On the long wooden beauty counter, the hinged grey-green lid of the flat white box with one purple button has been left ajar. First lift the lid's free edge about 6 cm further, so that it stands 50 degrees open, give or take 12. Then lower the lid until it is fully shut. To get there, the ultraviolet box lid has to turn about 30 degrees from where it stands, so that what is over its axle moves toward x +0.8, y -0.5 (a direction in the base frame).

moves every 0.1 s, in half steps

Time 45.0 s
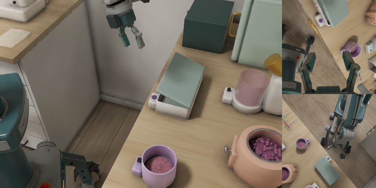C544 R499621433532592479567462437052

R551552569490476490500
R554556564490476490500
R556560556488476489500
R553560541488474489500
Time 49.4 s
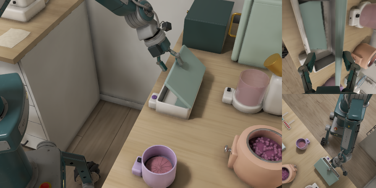C544 R526652445552583480577444470052

R465544510
R474544506
R482540504
R488536505
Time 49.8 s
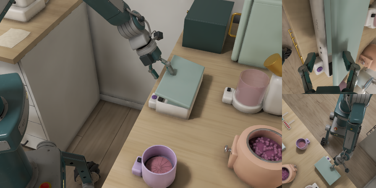C544 R521662447552583480577444470052

R493530501
R496524498
R497512496
hold
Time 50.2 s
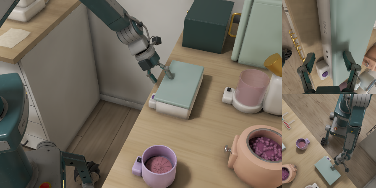C544 R520667448553582480577443470054

hold
R496486498501500503516
R490462501
R477432508
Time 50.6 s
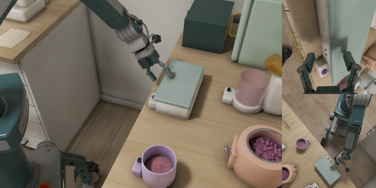C544 R519663448552583480577444470059

R464414512
R456412514
R456418514
R464436512
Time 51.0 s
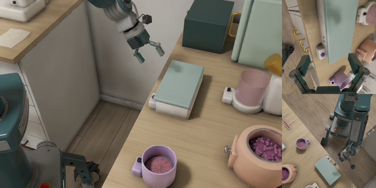C544 R510646452552583480577444470070

R474456506
R486478501
R496490500
hold
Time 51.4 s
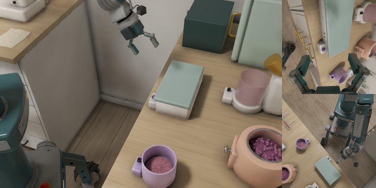C544 R507640453552583480577444470070

hold
hold
hold
hold
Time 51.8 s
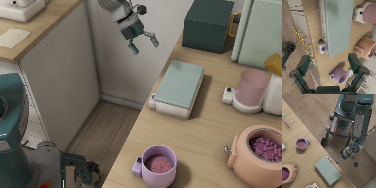C544 R507640453552583480577444470070

hold
hold
hold
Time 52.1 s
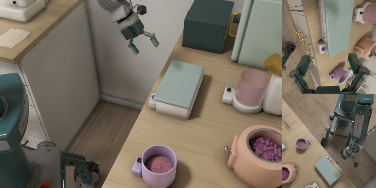C544 R507640453552583480577444470070

hold
hold
hold
hold
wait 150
done
